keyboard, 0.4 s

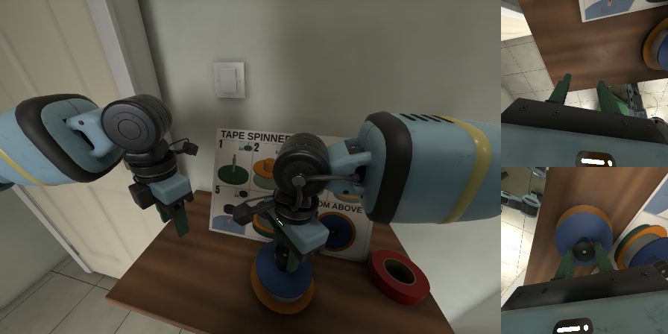R 69 318 202, 0 100 0, -45 0 89, 35. L -158 272 244, 0 100 0, 80 0 -60, 49. Base. Head 13 30. Camera 415, 0 50 87, 100 0 0

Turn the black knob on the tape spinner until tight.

R> e15 z14
